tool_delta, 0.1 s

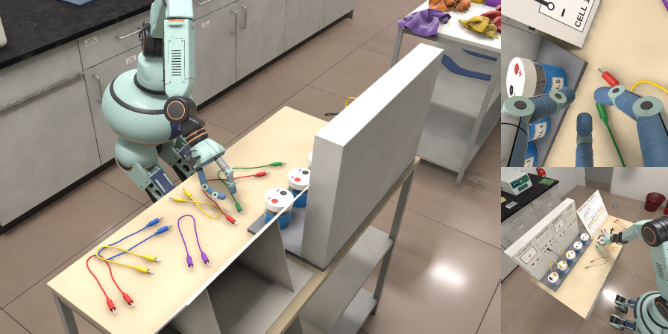R -39 904 1066, 53 67 -53, -46 75 48, 25, tips 0 -20 147, 18 10 147, -18 10 147. Base. Camera 984, 1 61 79, 100 -2 0

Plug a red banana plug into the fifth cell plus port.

R519502527501502501499i500500500m500500500 B500500500
